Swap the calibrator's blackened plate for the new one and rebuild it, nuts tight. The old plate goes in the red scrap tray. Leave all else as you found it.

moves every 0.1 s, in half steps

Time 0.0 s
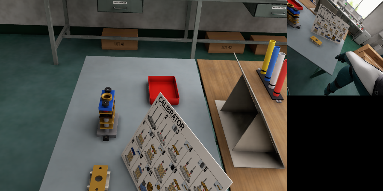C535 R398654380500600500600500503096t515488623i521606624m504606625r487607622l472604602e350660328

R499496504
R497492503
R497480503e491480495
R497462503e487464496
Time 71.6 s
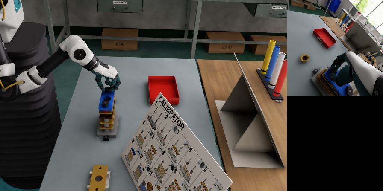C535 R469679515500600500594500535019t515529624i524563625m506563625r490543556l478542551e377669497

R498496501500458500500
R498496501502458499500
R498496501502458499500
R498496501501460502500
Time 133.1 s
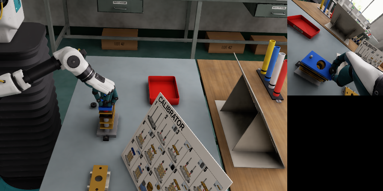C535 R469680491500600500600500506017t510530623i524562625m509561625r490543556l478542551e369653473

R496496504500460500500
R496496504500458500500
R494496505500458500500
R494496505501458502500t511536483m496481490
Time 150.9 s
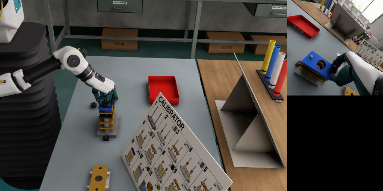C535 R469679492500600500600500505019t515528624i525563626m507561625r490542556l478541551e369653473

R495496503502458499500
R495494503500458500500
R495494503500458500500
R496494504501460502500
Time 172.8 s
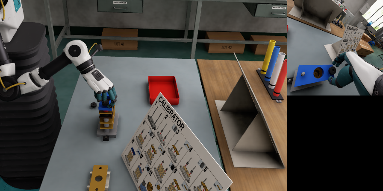C535 R468678491501600500581499441041t515519625i524575625m506575625r490540566l479539559e377670499

R500498504499574503500
R500498504499572503500
R500498504501572502500
R499498503501564502500
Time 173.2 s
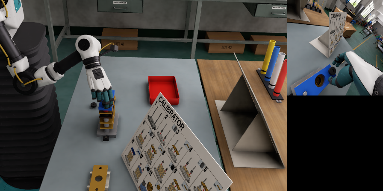C535 R468678492501600501543500410041t515519625i524575625m506575625r490540566l479539559e388673516

R499498503499556503500
R499498503499542503500
R500498504498528501500
hold
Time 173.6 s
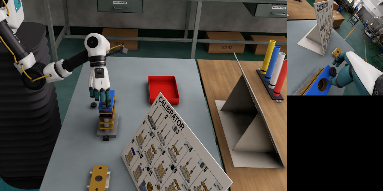C535 R469679492500600500520500402041t515519625i524575625m506575625r490540566l479539559e394671522

R497496504500504500500
hold
hold
hold
R499500503t500505500i500495500m500496500
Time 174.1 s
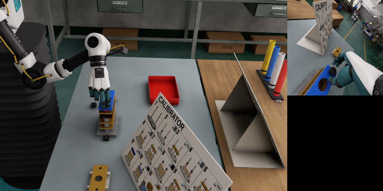C535 R469679492500600500518500402041t515519625i524575625m506575625r490540566l479539559e395670523

R498502501
Rt500505500i500495500m500496500
Rt500505500i500495500m500496500
R499496503500496500500t500505500i500495500m500496500
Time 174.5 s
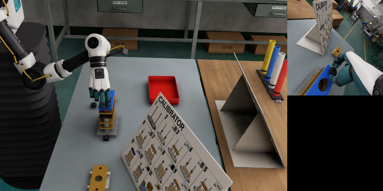C535 R469679492500600500518500402029t515525625i524568625m506570625r490540566l479539559e395671522

R499496503500490500500t500505499i500495500m500496500
R498496501500480500500t500500499i500495500m500496500
R498496501500472500500i500495500m500496500
R498498501500464500500t500499500i499500500m500496500
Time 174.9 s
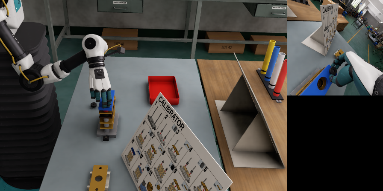C535 R469679492500600500532500405024t515525624i524563626m506565625r490540566l479539559e392671521

R498498501500460500500m500496500
R496496502500458500500m500496500
R496494502499460498500m500496500
R496496502499460498500t500506499i500497499m500499499
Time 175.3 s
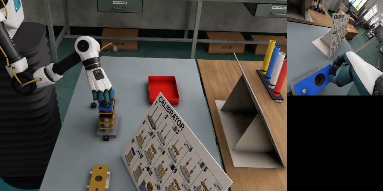C535 R469679491500600500557500418023t515525624i523565626m506561626r490540566l479539559e387673515

R499496503500460500500t501513497i500493498m500496498r500500497l500501498
R500496504500458500500t501515496i499492498m500495497l501501497
R500494504502458499500t501516495i499491497m500493497r500500497
R499494503502458499500t502518495i498489497m500492497r500500497l501501498
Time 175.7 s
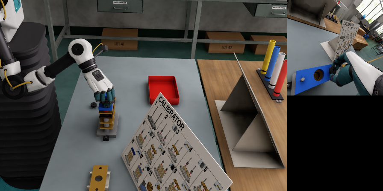C535 R468679491500600500578500437019t515528624i524564625m506561625r490540563l479540556e381672506

R499494503500458500500l500500498
R500494504500460500500r500500497l500500498
R498494505500460500500r500500497l500500498
R498494505502460499500
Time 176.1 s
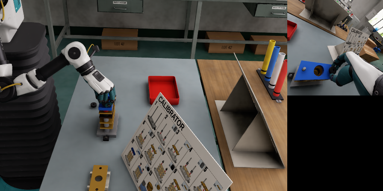C535 R469679491500600500590500457019t515528624i523564626m506561625r490540560l479540554e376668494

R498496505502458499500t502520494i499487496m500491496r500501497l500501498
R498496505502458499500t502522492i498485495m500490495l500501498
R498494505500458500500t503524491i498484494m499489494
R498494505500458500500r500501499l500501499
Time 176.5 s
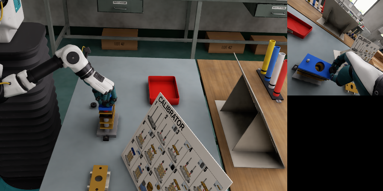C535 R469679491500600500599500484018t515529624i524565626m506561625r490541557l478541552e371660481

R498494505502458499500l500501499
R498494505502458499500r500501499
R497494504502460499500
R498494505500460500500
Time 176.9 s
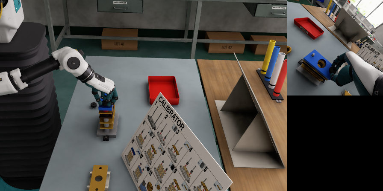C535 R469679491500600500599500516018t515530623i524565625m505560624r490542556l478542551e368649470

R498494505500458500500
R498494505500458500500
R496494504500458500500
R496494504500458500500
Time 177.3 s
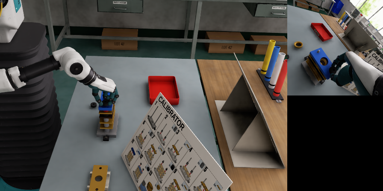C535 R469679491500600500591500543018t514530623i524565625m505561624r490542556l478542551e369642465

R496494504500458500500
R496494504502458499500
R496494504501458502500
R496494504501458502500
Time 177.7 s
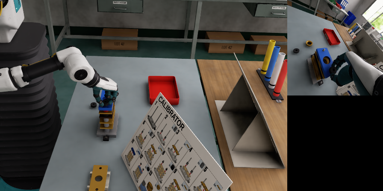C535 R469679492500600500575500566018t514530623i524565625m505561624r490542556l478542551e373640465

R494494505500458500500t505523492i497482494m501489495r499501500
R493494504500458500500
R493494504500458500500
R493494504501458502500
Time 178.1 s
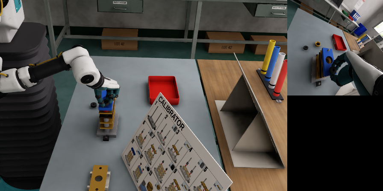C535 R469679492501600500554499584018t514529624i523564625m506561624r490543556l478542551e378643468

R493494504499458503500
R492494502499458503500
R492494502498458501500t506524491i498483494
R492494502498458501500
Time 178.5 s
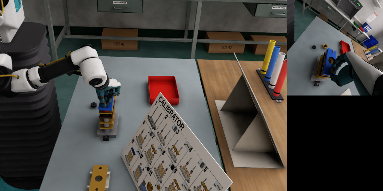C535 R469679492501600500529499596018t514529624i524564625m506561624r490543556l478542551e386646473

R492494502498458501500
R491494500499462503500
R491494500499466503500
R491494500499474503500
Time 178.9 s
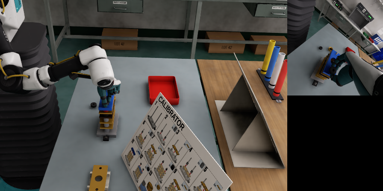C535 R469679492500600501505499600018t514529624i524564625m506561624r490543556l478542551e394647479

R490494498498484501500t507524491m500489495
R490494498498492501500
hold
hold
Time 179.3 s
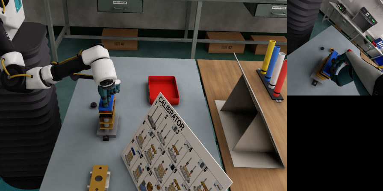C535 R470679492501600501499499600018t514529624i524564625m506561625r490543556l478542551e396647481

R490494498499508503500t506518494i498487495m500492496
R490494498499518503500t502506499i499495499m500497499
R490494498499534503500t500499500i500501500m500501500
R492494497498548501500t501497500i500504500m500503500
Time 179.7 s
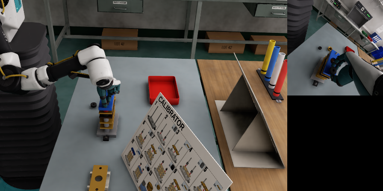C535 R469679492500600501514499599022t512528624i524565626m506563625r490543556l478542551e393647478

R493494499498560501500t502495500i500505500m500504500
R496496500498570501500t502489500i499511499m500512499r500500503l501498502
R498498501500574500500t501492500i500508500m500512499r500499504l500499503
R500498500500574500500i500505500r501497505l501498506
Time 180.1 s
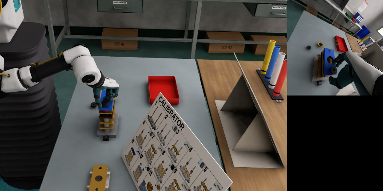C535 R468678492500600500557500582042t515519624i524575625m506576625r490542559l478541553e380644469

R501498502500574500500m500502500r500498506l500499503
R499498503500572500500t500500501m500498501l501498503
R499498503502572499500r500501503l500499503
R499498503499574498500r500500502
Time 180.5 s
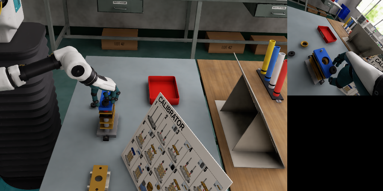C535 R468678491500600500589500546042t515518625i524575625m506576626r490540565l479539558e371640464

R500498504499574498500
R500498504500574500500r500500501l500500501
R499498503500572500500
R499498503500572500500
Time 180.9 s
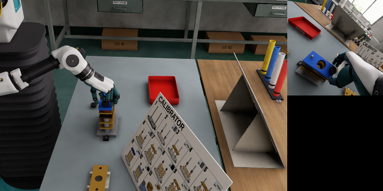C535 R468678492501600501600499498042t515518625i524575625m506575626r490540566l478539559e368651472

R499498503498572501500
R499500503499574503500
R500500504499574503500
R500500504499574503500
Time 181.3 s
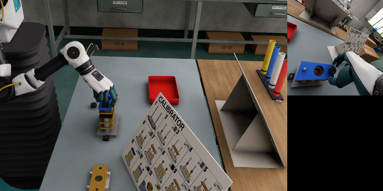C535 R468678492501600501590499457042t515518625i524575625m506575626r490540566l478539559e375667493

R499500503499574503500
R499498503499574503500
R499498503499574503500
R500498504499572503500
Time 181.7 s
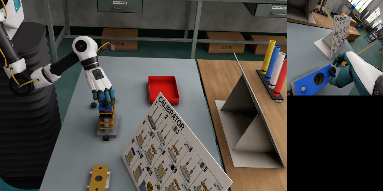C535 R468678491501600501554500416042t515518625i524575625m506575626r490540566l478539559e385673512

R500500504499564503500
R500498504499556503500
R497498504498542501500
R497496504498528501500
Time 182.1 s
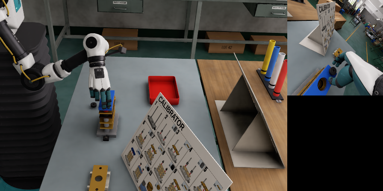C535 R469679492501600500522500402042t515518625i524575625m506575626r490540566l478539559e393671522

hold
R499496503
R499496503500500500500
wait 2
R498498501t500506500i500495500m500494500
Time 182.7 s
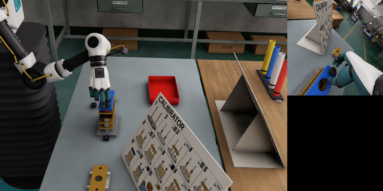C535 R469679492500600500518500402042t515518625i524575625m506575626r490540566l478539559e395671523

R496500502
R496500502t500506500i500495500m500494500
Rt500505500i500495500m500494500
R499498503500496500500t500505500i500495500m500494500
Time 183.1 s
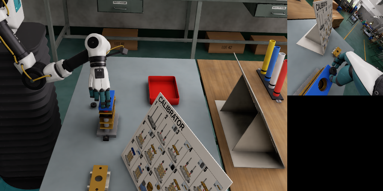C535 R468679492500600500518500402027t515525625i524568625m506567626r490540566l478539559e394671523

R499496503500490500500t500506500i500495500m500494500
R498496501500480500500t500500499i500495500m500494500
R498496501500472500500i500495500m500497499
R498498501500466500500t500503499i499499500
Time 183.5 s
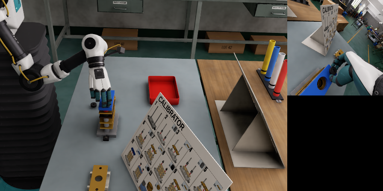C535 R469679492500600500532500405022t515525624i524564626m506562626r490540566l478539559e392672521

R499496503500462500500t501515497i499496499m500495498r500500499l501501499
R497496504500458500500t502526493i498491497m500491496r500500497l501501497
R499496503500458500500t502532489i498486495m500487494
R498496501502458499500t502530489r500500497l501500497
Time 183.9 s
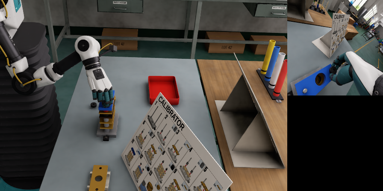C535 R468679492500600500557500418019t515529625i524564626m506562625r490540563l479540557e387673516

R498496501502458499500t501522493i498489496m500489495r500500497l500500498
R498496501500458500500l500500498
R498494501499458498500t502525491i498488496m499488495r500500497l500500498
R499494503499460498500t502528489i498486495m499487494l500501498
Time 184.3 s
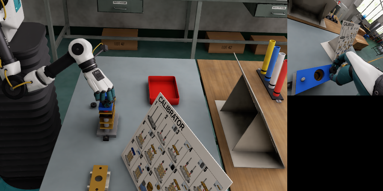C535 R468679492500600500576500434019t516529625i524564625m506562625r490540561l479540554e381672506

R499494503500460500500t502530489m499486494r500501497l500501498
R499494503500458500500t501529489l500501498
R499494503502458499500t501526491i498487496m500487495r500501498l500501498
R498496501502460499500t501528489i498486495m500487494r500501498
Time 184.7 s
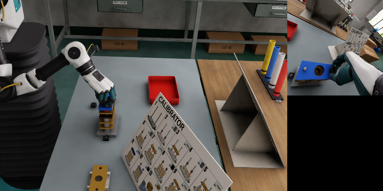C535 R469679492500600500592500461019t515529625i525564625m506562626r490541557l478541551e375668494

R498496501500460500500t501529489i497485495m499486493l500501499
R499496503500458500500m499485493r499501499
R499494503500458500500r499501499
R496494502502460499500
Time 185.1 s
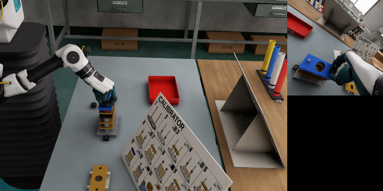C535 R469679492500600500599500488019t515529624i524564625m506562626r490542556l478542551e371660481

R496494502502460499500
R497494504500458500500
R497494504500458500500
R497494504500458500500
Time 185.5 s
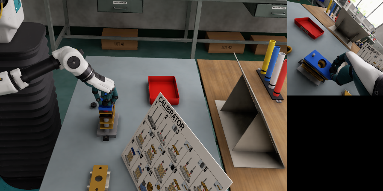C535 R469679492500600500599500513019t515530624i524564626m506563626r490542556l478542551e368650470

R496494502502460499500
R496494502502460499500
R496494502500458500500
R497496504500458500500
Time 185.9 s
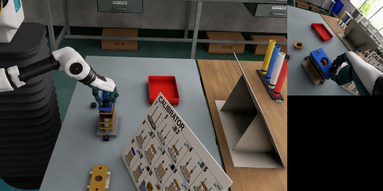C535 R469679492500600500590500543019t514530624i524564626m506563626r490542556l478542551e369641465

R497494504500458500500
R496494502500458500500
R496494502500458500500
R496494502500460500500t504527490r500501500
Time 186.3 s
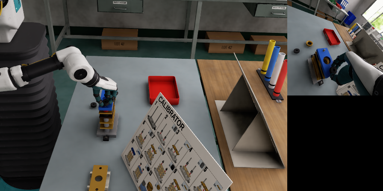C535 R469679492500600500575500566019t514530624i524564626m506563626r490543556l478542551e372640464

R496496502500460500500
R496496502501458502500
R496496502501458502500
R496496502500458500500
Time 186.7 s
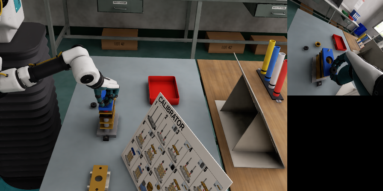C535 R469679492500600501557499582019t514530624i524564626m506563626r490543556l478542551e378643468

R495496503498458501500
R495494503498458501500
R495494503499458503500
R495494503501458502500
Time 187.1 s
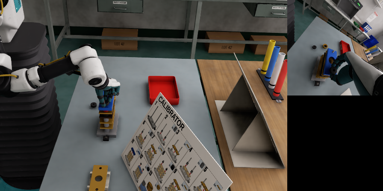C535 R469679492500600500529500596019t514530624i524564626m506563626r490543556l478542551e386646473

R495494503500458500500
R495494503498462501500
R495494503498466501500
R495494503499474503500
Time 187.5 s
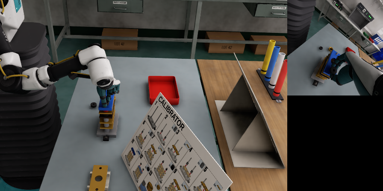C535 R469679492501600501505499600019t514530624i524564625m506563626r490543556l478542551e394647479

R495494503499484503500
R494494501498492501500
hold
hold
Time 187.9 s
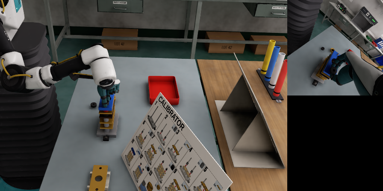C535 R469679492500600500499500600019t514530624i524564625m506563626r490543556l478542551e396647481

R496494500501508502500t503521493i498489496m499488495
R496494502501518502500t501507498i499496499m500496498
R496494502498534501500t500499500i500501500m500501500
R496494500498548501500t501497500i500503500m500503500
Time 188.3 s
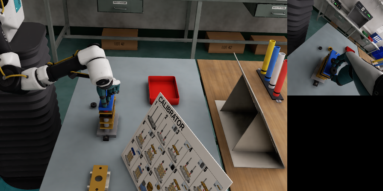C535 R469679492500600500514500599022t513528625i524565626m506565626r490543556l478542551e393647479

R496496500500562500500t501495500i500505500m500505500
R496496500500570500500t501488500i500512500m500512499r500498503l500498504
R498498501500574500500t501491500m500512499r500499503l500499503
R499498503500574500500t501495500i500505500m500506499r500498506l501498506
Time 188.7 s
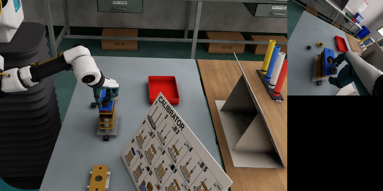C535 R468678492500600500557500582044t515518625i524577626m506577626r490542559l478541554e380643469

R499498503500574500500r500499504l501500503
R499498503500572500500m500498500l500500503
R499498503499574498500r500500502l500500502
R500498504499574498500m500499500r500500502
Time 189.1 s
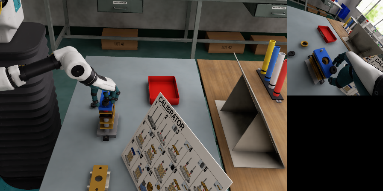C535 R468679491500600500589500546043t515518625i524576626m506576625r490541563l478540558e371640464

R500498504500574500500r500500502
R502498504500572500500r500500502l500500501
R501498502500572500500
R501496502500572500500
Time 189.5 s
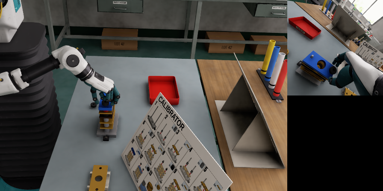C535 R468679492500600500600500505043t515518625i524576626m506576625r490541565l478540559e369651472

R501496502500574500500l501499501
R500498504498574501500
R498500505499574503500
R498500505499574503500
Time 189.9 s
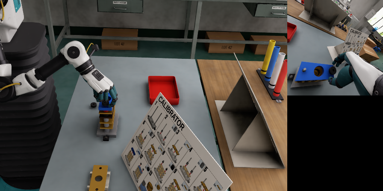C535 R468678492501600501587500451043t515518625i524576626m506576625r490541566l479539560e375668493

R499498503499572503500
R499498503499574503500
R500498504499572503500
R500500504499570503500
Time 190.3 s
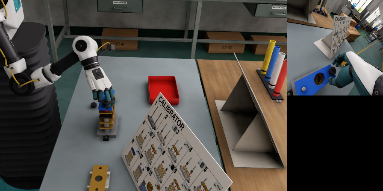C535 R468678492501600501553500415043t515518625i524576626m506576625r490541566l479539560e386673513

R500500504499564503500
R499498503499556503500
R499498503498542501500
R497498504498528501500
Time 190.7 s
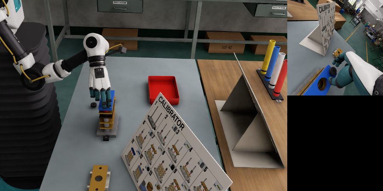C535 R469679492501600500522500402043t515518625i524576626m506576625r490541566l479539560e394671522

hold
R497496504
R498494501500500500500
hold
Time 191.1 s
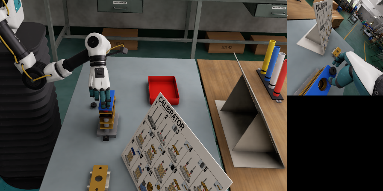C535 R468678492500600500518500402043t515518625i524576626m506576625r490541566l479539560e395671523

hold
R499500503t500505500i500494500m500495500
hold
Rt500505500i500494500m500495500
R498498501t500505500i500493500m500495500
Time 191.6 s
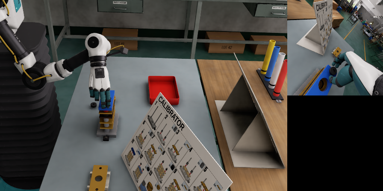C535 R469679492500600500518500402033t515522625i524570626m506571625r490541566l479539560e395671523

R498498501500496500500t500505500i500494500m500495500
R498496501500490500500t500505500i500493500m500495500
R498494501500480500500t500500499i500493500m500495500
R498496501500472500500i500498499m500495500
